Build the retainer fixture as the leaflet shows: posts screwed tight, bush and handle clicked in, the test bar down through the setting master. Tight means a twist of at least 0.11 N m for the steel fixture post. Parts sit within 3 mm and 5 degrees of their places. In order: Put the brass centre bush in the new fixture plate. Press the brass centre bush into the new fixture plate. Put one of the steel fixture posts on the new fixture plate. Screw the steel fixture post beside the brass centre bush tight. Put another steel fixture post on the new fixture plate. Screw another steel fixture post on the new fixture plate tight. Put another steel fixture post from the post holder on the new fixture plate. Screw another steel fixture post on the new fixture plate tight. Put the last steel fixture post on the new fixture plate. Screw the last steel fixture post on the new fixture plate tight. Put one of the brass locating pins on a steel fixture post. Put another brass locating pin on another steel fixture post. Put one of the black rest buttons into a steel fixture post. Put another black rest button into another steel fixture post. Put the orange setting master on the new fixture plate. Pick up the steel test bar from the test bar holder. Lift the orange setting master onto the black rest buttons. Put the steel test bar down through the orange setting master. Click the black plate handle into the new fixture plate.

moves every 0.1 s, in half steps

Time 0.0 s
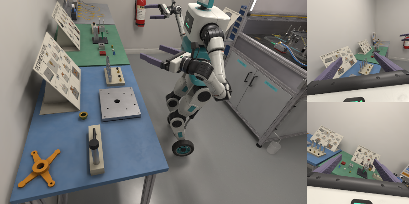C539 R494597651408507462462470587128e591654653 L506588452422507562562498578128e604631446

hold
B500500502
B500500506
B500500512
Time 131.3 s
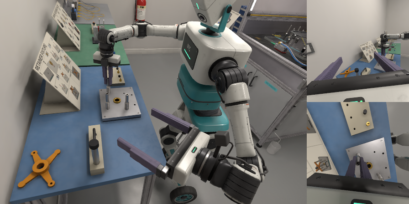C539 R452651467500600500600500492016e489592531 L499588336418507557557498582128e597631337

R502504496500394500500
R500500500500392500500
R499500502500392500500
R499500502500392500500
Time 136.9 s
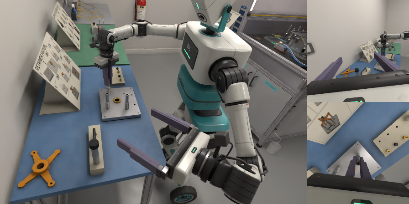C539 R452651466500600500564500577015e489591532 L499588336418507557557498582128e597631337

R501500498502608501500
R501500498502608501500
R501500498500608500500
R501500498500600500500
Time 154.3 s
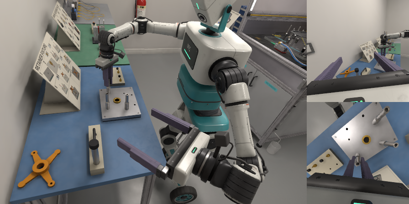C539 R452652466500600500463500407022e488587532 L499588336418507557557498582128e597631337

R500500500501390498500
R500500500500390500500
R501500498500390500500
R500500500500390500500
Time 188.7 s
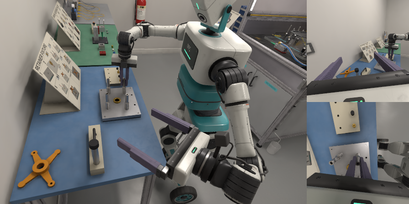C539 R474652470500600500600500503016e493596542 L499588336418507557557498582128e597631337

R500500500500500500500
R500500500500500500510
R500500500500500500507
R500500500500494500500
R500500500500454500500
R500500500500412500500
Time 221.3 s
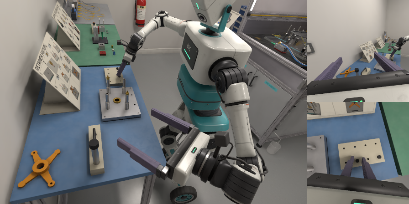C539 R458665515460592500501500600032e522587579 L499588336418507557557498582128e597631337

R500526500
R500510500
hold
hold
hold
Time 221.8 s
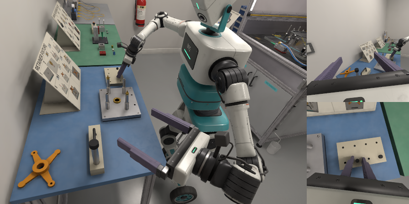C539 R458667515460592501501499600032e521588579 L499588336418507557557498582128e597631337

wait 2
R499500497498500499468
R497500497
R496500498499502502500
hold
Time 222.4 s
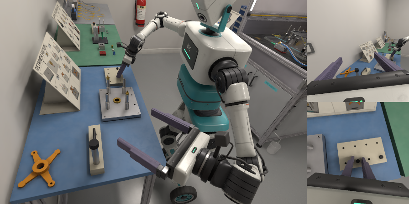C539 R458667515460592500502500600019e521588578 L499588336418507557557498582128e597631337

R502500501500500500500
Re498492499
hold
hold
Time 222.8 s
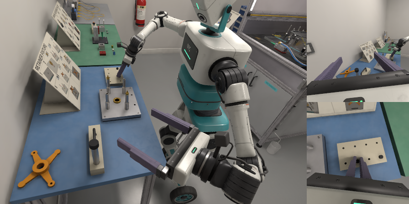C539 R458667515460592500502500600014e521587578 L499588336418507557557498582128e597631337

hold
hold
R500478500
R501454498500498500500
R499432487500492500500
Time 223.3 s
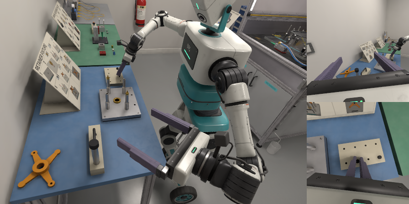C539 R458662515460592500501500600014e522586579 L499588336418507557557498582128e597631337

R500424471500488500500
R497426446500482500500
R496432424500478500500
R497446409501478498500e440476452
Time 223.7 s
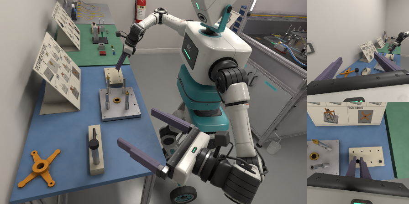C539 R458646504460591495488500599014e516582576 L499588336418507557557498582128e597631337

R496458400500480500500e434476440
R495466397500480500500e438478438
R495470397498480499500
R496470395497480501500
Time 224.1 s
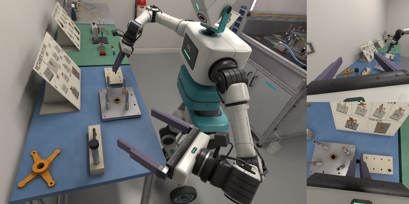C539 R457638482462592489473500596014e503577562 L499588336418507557557498582128e597631337

R497470394499482502500
R498470396499482502500
R498470396500482500500
R496472395498480499500
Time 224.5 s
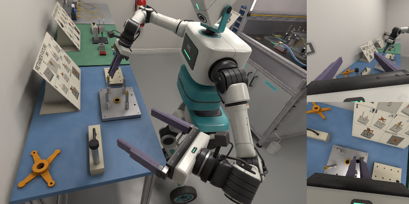C539 R456631459464592484460500592014e492574544 L499588336418507557557498582128e597631337

R496478395497478501500
R497496398497476501500e479494423
R498514405499476502500
R499530438499482502500
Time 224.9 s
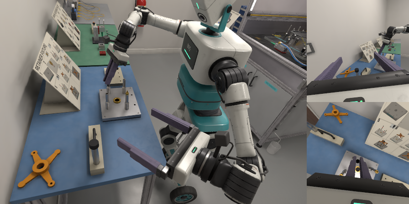C539 R456630437467592478445500583014e487572526 L499588336418507557557498582128e597631337

R499536473499488502500
R499524493
hold
hold
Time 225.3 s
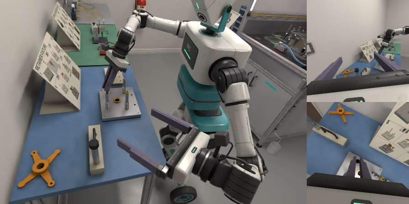C539 R455635433468592476440500580014e487575524 L499588336418507557557498582128e597631337

hold
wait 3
R500502500
R500508500
R500512500
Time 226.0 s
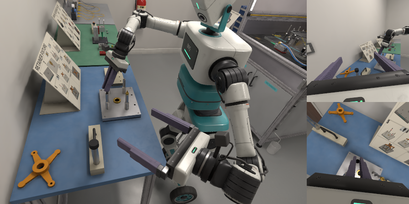C539 R455636433468592476440500580014e487576524 L499588336418507557557498582128e597631337

R500512500
R500512500
R499512502500498500500
R499512502
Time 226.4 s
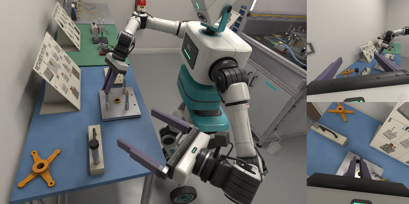C539 R455639433468591475440500580014e487577524 L499588336418507557557498582128e597631337

R500512500
R500512500
R500508500
R500504500
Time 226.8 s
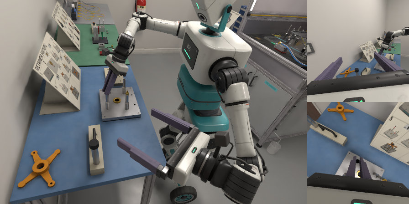C539 R455641433468591476440500580014e487578524 L499588336418507557557498582128e597631337

hold
hold
R500502500501500498518
hold
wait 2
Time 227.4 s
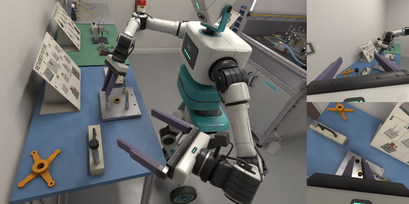C539 R455641433468592476440500580032e487578524 L499588336418507557557498582128e597631337

hold
hold
R500490500500502500500
R500468504500508500500
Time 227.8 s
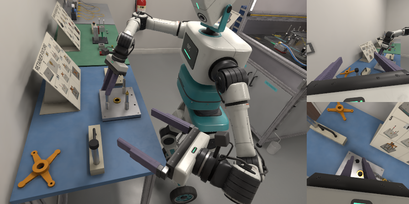C539 R455639433468592476441500581032e487578524 L499588336418507557557498582128e597631337

R498446519500514500500
R495432546500522500500
R496438573500526500500
R495470596500528500500
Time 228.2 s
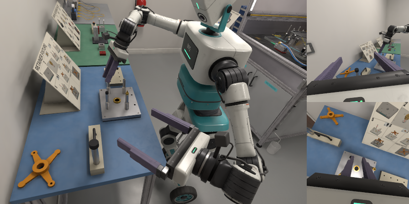C539 R455626445464592482455500589032e488571530 L499588336418507557557498582128e597631337

R494502609501526498500
R495522611501522498500e529504583
R497530610501520498500
R497530610503520499500
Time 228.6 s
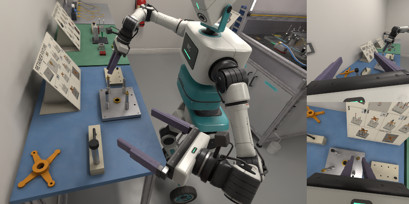C539 R453631469462592488471501596032e495573548 L499588336418507557557498582128e597631337

R495532609503520499500
R495532609501520498500
R495532609500520500500
R496530608502520501500
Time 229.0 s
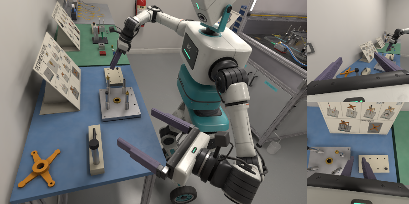C539 R453638493461592494486501599032e506577565 L499588336418507557557498582128e597631337

R496530608503520499500
R495532609501520498500e562508553
R497532610500522500500
R498532608502522501500
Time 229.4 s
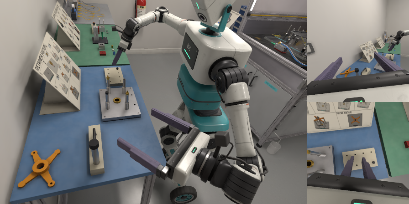C539 R452645517461592500502501600032e519580578 L499588336418507557557498582128e597631337

R498540604503522499500
R496550599501524498500
R498562584500522500500
R499568556502518501500
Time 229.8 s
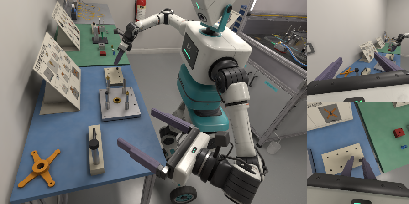C539 R451657537462592507518500598032e530583584 L499588336418507557557498582128e597631337

R500566530502514501500
R500554511
R499536502
R500516500
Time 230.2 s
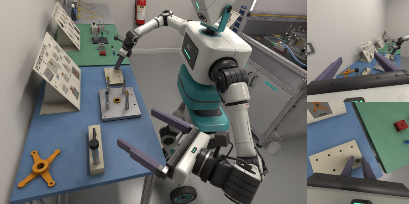C539 R451667539462592509522500597032e530586583 L499588336418507557557498582128e597631337

hold
hold
hold
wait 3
R496500498498500499468
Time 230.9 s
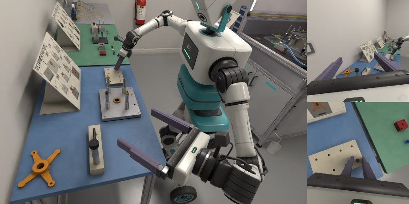C539 R451667540462592509522500597032e530586583 L499588336418507557557498582128e597631337

hold
R496498498499500502500
hold
hold
R498500499
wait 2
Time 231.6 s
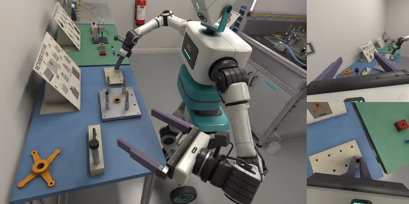C539 R451667539462592509523500597015e530586583 L499588336418507557557498582128e597631337

R498478499
R500456496500498500500
R506446476500494500500
R516450454500488500500e492484499
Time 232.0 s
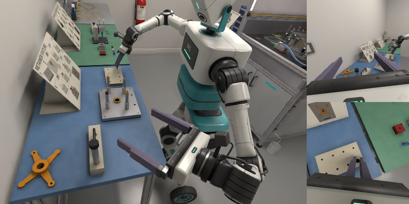C539 R451659537462592508521501598015e530585584 L499588336418507557557498582128e597631337

R521454433500478500500
R524458416500472500500
R527464409501472498500
R528466407501474498500
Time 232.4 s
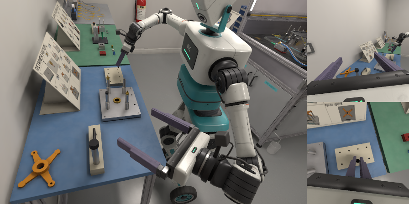C539 R456650520461592501502500600015e525582581 L499588336418507557557498582128e597631337

R529468406500476500500
R529468406498476499500
R529468406498476499500e451482463 Le500498500
R528468407500476500500
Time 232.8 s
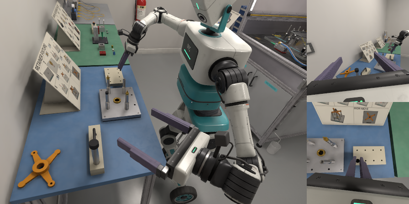C539 R463643499461592493484500599015e515580574 L499588336418507557557498582128e597631337

R530470408500476500500
R530470406498474499500
R529472410498472499500
R526478417500474500500e459482449
